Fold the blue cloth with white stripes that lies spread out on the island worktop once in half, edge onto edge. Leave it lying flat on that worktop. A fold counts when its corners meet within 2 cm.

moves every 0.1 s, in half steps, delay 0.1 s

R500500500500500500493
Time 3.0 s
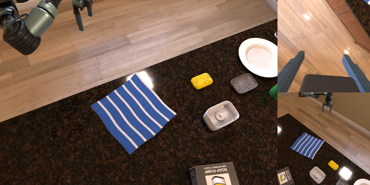C563 R457694431500600500467500406080e423644365

R509506497500502500500
R524514490498504499491
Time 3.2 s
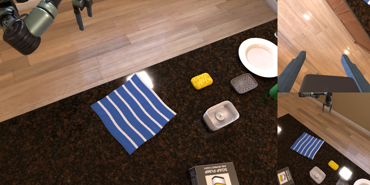C563 R458694431500600500467500406073e423644365

R545528480498510496500
R568544471496516495493
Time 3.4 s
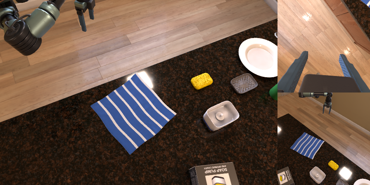C563 R461696430501600499465499406065e423644366

R581554465494522494500
R585558463494526491493e519518508
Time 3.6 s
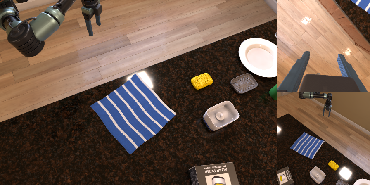C563 R469702426502600498458499409058e425647366

R584562465492528490500e523516513
R584564465492528490493e526522515
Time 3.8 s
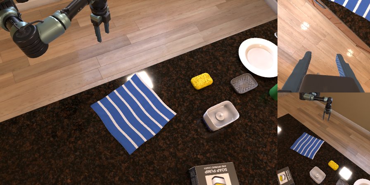C563 R478708422505600495449498414051e427649367

R584564465493528488500e528528516
R581566465493530488496e530528520
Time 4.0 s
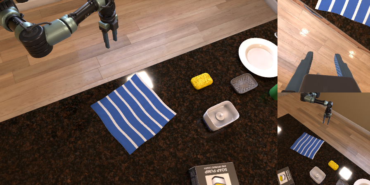C563 R487716418507599491440497420044e430651369

R580570467493530488500
R577572468493528488500
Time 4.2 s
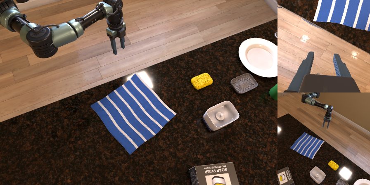C563 R496723414509599488431498427040e434655371

R573574470494526491500
R569578469494522491500
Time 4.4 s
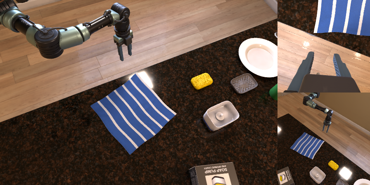C563 R504731411511598484424498435040e437659374

R561580471496518492500e526546530
R548578475496512495500e523542530
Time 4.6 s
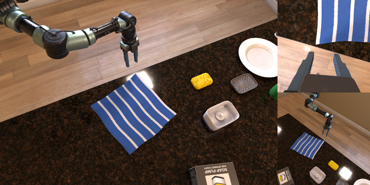C563 R512740408512597481419499441040e441665377

R534562482e514532522
R519542489
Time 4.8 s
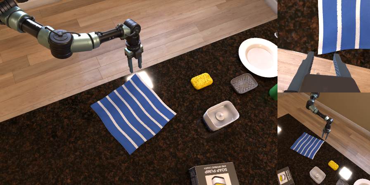C563 R516748405512597480417499444040e444669381

R508522496
R503508499
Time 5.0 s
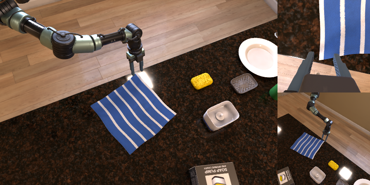C563 R518752404513597480417499444040e445672383

R500502500
hold
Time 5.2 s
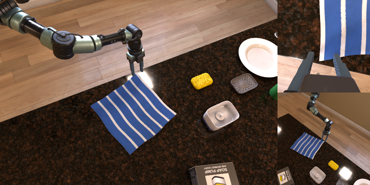C563 R518752404513597480417499444040e445673383

hold
R501502498501500498500
R502506497
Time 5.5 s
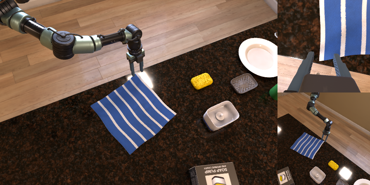C563 R518752404513597480417500444040e445673383

R503508495
R503510495
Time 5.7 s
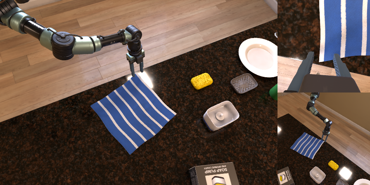C563 R518753403514597480417500444040e445673382

R503510495
R502508494
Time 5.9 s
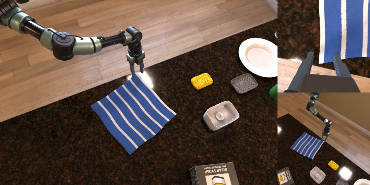C563 R519754403514597480417500444040e445674382

R502508494
R503510495
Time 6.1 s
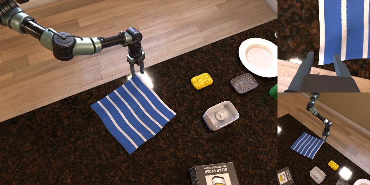C563 R519755402514597480417500444040e445675382

R504512498
R501512498
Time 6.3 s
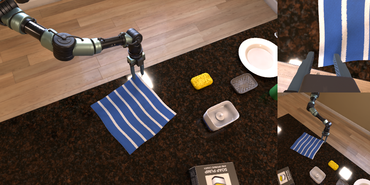C563 R519756402514597480417500444040e445675383

R501510498
R501510498
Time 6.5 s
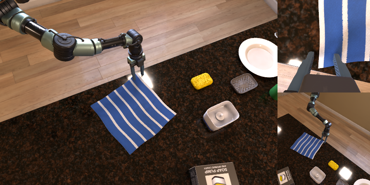C563 R519757401514597480417500444040e445676383

R500500500
hold
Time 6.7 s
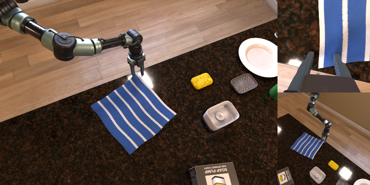C563 R519757401514597480417500444040e445676383

hold
hold
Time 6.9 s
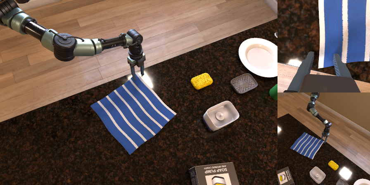C563 R520757401513597480417500444040e445676383

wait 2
R500504500
R498504499501502498490
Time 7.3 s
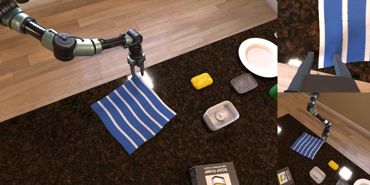C563 R519757401514597480417500444040e445676383

R497504498
R497506498500500500488
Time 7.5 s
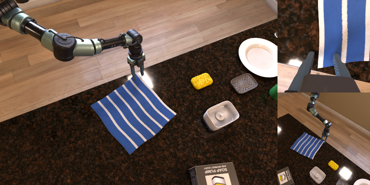C563 R519757401514597480417501445032e445676383

R495506497
R495504497500498500490
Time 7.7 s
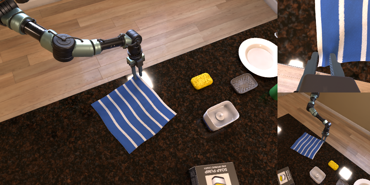C563 R519757401514597480417501445020e444676382

R495504497
R495504497500500500495
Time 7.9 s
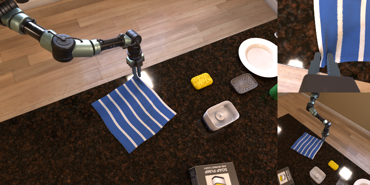C563 R518757400514597480417500445010e444676381

R493504496500500500495
R493504496
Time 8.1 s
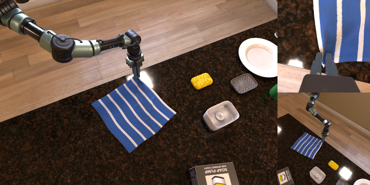C563 R518757400514597480417501444007e444676381

hold
R497502498
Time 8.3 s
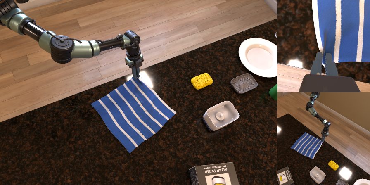C563 R517757400514597480417501444007e443676380

R496488495
R491470492
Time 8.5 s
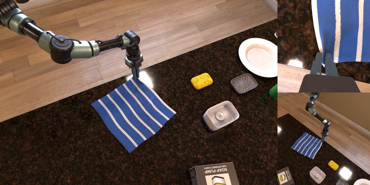C563 R517757400514597480417501444007e443676380

R486444486
R481432482
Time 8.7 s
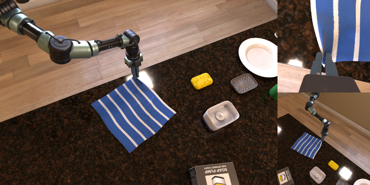C563 R516754399514597480417501444007e442674378

R485456487e487466484
R493486496e494486494
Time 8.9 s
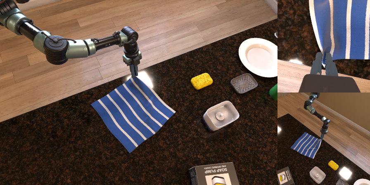C563 R514747397514597480417501444007e439670375

Re502498501
hold
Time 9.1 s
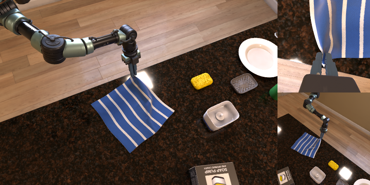C563 R513745396514597480417501444007e439668374

hold
hold
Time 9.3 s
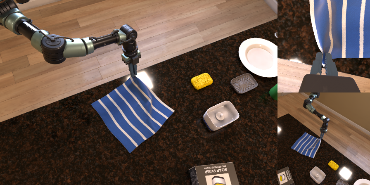C563 R513745396514597480417501444007e439668374

hold
R493488493
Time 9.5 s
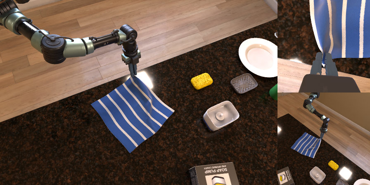C563 R513745396514597480417501444007e439668374

R480474484
R461458469503502499500
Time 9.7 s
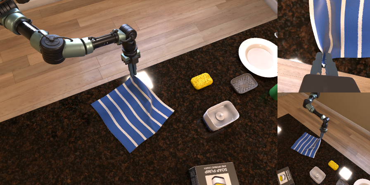C563 R512743395514597480417501444007e438668374

R444448455505500496500
R430456446509500490500e405468426
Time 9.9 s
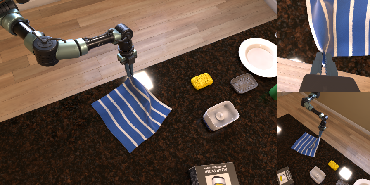C563 R507738391515597481417502445007e434665369

R424474444514500486500
R423496443518500481500
